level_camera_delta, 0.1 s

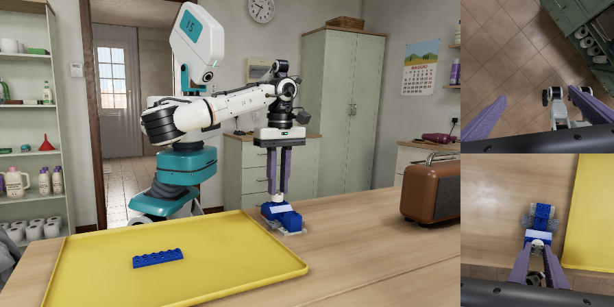R 129 229 721, 0 100 0, -94 0 -35, 25. L 232 98 1343, 0 100 -1, -17 -1 -99, 128. Base. Camera 315, 0 18 98, 100 -1 0

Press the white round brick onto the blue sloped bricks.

R499501501500501500476 B500500500
